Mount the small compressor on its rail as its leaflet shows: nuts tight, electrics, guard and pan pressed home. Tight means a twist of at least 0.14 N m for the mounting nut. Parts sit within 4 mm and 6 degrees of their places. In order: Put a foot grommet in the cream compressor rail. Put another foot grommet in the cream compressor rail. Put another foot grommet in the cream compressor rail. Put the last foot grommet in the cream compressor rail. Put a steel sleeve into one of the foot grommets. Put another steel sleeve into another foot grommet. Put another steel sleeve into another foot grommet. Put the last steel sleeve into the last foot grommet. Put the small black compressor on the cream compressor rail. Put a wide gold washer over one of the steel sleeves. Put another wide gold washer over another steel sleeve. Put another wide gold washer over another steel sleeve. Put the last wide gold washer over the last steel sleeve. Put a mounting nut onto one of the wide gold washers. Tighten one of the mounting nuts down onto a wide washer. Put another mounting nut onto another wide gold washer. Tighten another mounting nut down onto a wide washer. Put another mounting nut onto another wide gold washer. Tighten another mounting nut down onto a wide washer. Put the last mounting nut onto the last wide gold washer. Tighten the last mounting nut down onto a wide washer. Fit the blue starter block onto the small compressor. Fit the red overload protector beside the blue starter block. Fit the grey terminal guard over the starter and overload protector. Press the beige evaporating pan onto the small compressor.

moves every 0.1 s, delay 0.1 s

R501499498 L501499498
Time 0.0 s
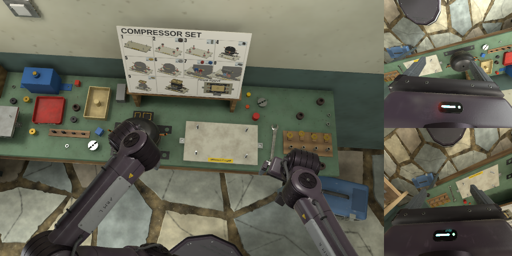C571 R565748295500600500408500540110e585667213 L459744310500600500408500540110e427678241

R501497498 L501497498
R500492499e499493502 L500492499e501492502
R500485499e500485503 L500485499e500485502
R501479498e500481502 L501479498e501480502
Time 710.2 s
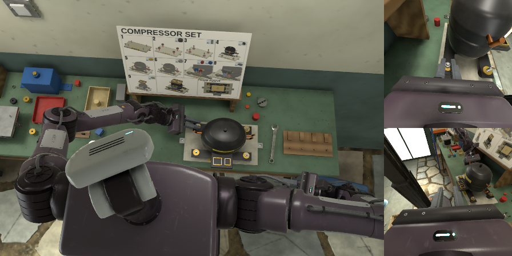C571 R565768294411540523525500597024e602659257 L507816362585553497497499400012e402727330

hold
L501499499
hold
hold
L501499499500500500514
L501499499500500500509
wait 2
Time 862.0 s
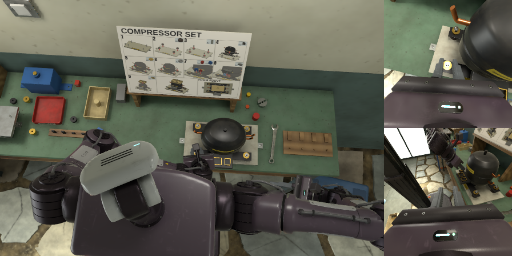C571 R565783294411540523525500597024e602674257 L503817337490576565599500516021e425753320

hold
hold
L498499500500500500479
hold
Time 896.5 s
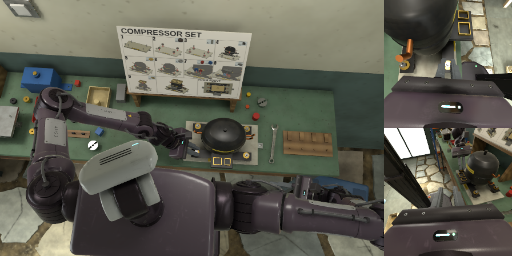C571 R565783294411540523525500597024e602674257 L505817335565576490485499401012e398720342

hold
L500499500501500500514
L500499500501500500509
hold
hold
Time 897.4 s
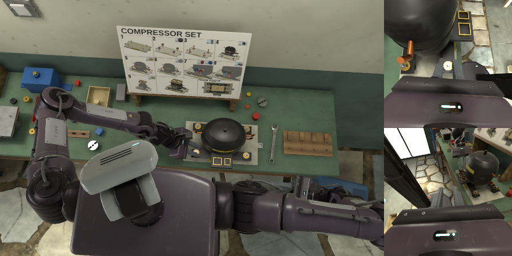C571 R565783294411540523525500597024e602674257 L505817335565576490485500401021e399720342

L499499500500487500500
L499499500500484500500
L499499500500482500500
L499500501500481500500
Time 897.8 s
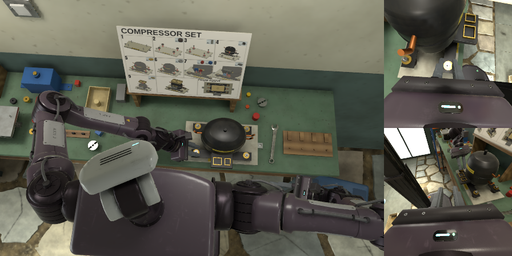C571 R565783294411540523525500597024e602674257 L505817335565576504507499400021e395724339

L499500500501482500500
L499499500501482499500e501511494
L499499500500481499500
L499499500500481500500
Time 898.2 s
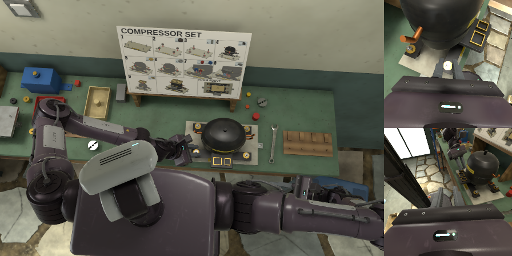C571 R565783294411540523525500597024e602674257 L505817336561576523535500406021e395730336

L499500500501482500500
L499500500501482500500
L498499500500481500500
L498499500500481500500
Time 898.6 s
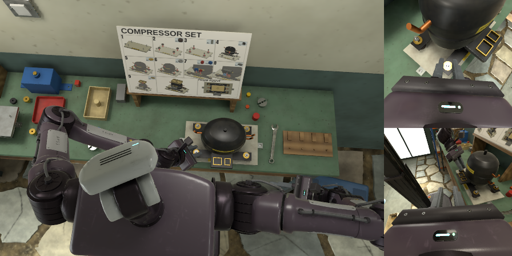C571 R565783294411540523525500597024e602674257 L505817336552576539560500420021e397736332

L499499500500482500500
L498500500501482500500
L498500500501482500500
L498499500500481500500
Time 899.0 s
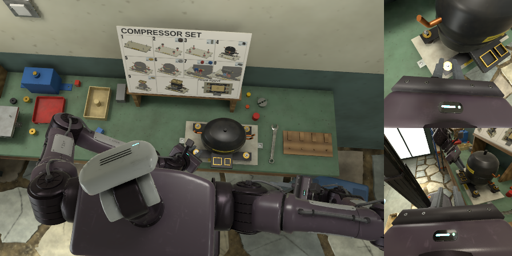C571 R565783294411540523525500597024e602674257 L504817337539576553580500440021e403742330

L498499500500481500500
L498500499501482500500
L498499499501482500500
L498499499500481500500
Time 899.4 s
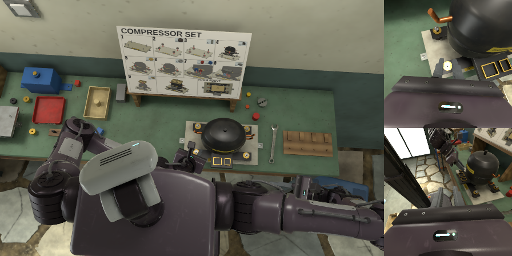C571 R565783294411540523525500597024e602674257 L504817337522575562594500466021e411746327

L498500500500481500500
L498500499500482500500
L498499499500482500500
L498499499500482500500
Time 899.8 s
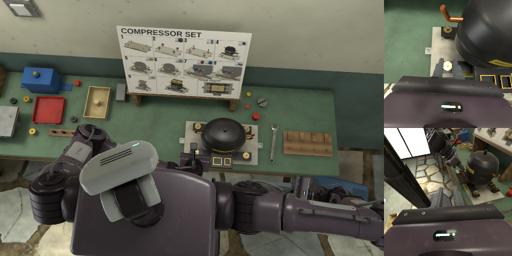C571 R565783294411540523525500597024e602674257 L503817337504576565600500494021e419750323

L498499499501483501500
L498499498501486501500
L499499499500490500500
hold
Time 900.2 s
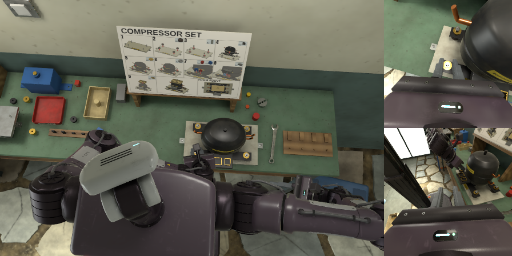C571 R565783294411540523525500597024e602674257 L503817337488575565598501518021e426752320

hold
hold
L499499499500500500479
hold
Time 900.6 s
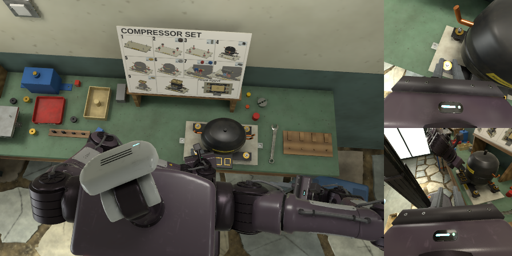C571 R565783294411540523525500597024e602674257 L503817337486576564598501520021e426753320

hold
hold
hold
hold
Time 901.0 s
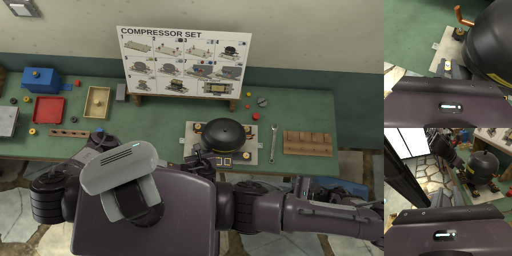C571 R565783294411540523525500597024e602674257 L503817337486576564598501520012e426753320

L500499499500503499500
L501500500500508499500
L501500500500513500500
L501500500500517500500
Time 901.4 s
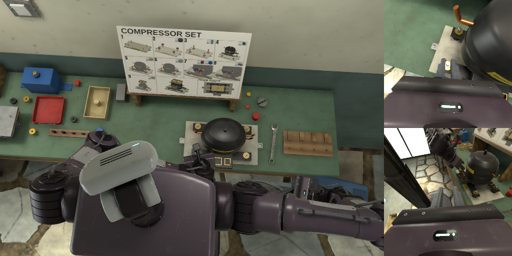C571 R565783294411540523525500597024e602674257 L503817337490576564599501515012e424752321

L501500500500518499500
L501500500500519500500
L501500500500519500500
L501500500500519500500
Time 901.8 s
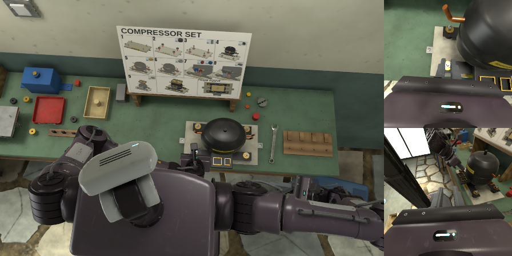C571 R565783294411540523525500597024e602674257 L503817337508576565599500488012e417749325

L501500500501518500500e483493507
L501500500501518500500
L501500499500519500500
L501500499500519500500
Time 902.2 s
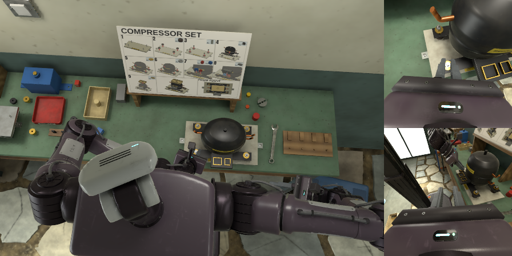C571 R565783294411540523525500597024e602674257 L504817337528576559590500457012e406744329

L501500499500519500500
L501500499500518499500
L501500499500518500500
L501500499500518500500
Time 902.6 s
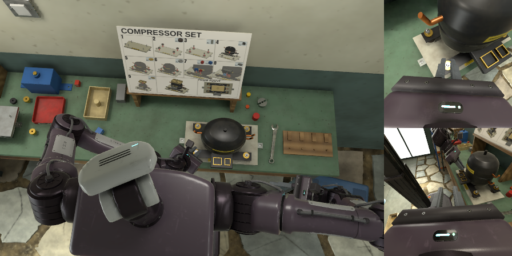C571 R565783294411540523525500597024e602674257 L504817336544576548574500433012e399739331

L501500499500519500500
L501500499500519500500
L501500499500518500500
L501500499500518499500
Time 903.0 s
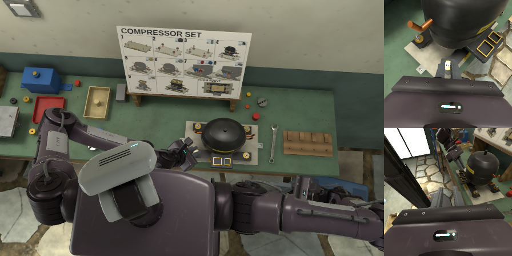C571 R565783294411540523525500597024e602674257 L505817336556576533552500414012e395733334

L501500499500518499500
L500500499500518500500
L500500499500518500500
L500500499501518500500
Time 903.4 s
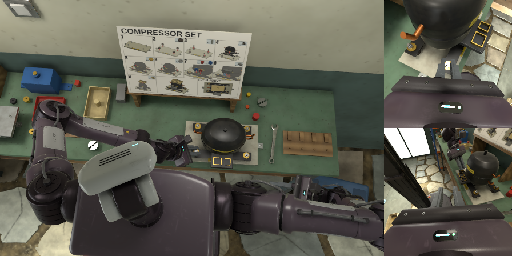C571 R565783294411540523525500597024e602674257 L505817336563576516525499403012e395727338

L500500499501518500500
L500499499500519500500
L500499499500517500500
L500499499501514500500
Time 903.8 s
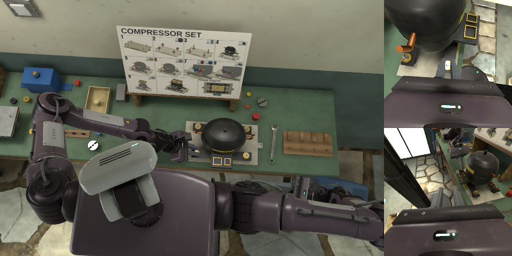C571 R565783294411540523525500597024e602674257 L505817335565576499500499400012e396723340

L500499500501509499500
hold
L500499500501501500500
hold
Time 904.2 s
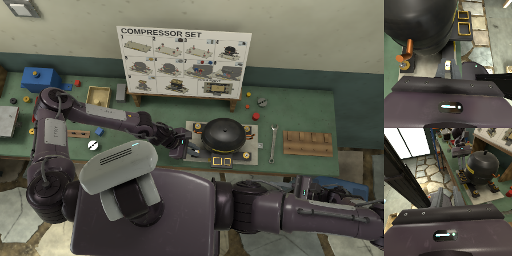C571 R565783294411540523525500597024e602674257 L505817335565576490485499401012e398720342

hold
L500499500500499500514
L500499500500499500509
hold
hold
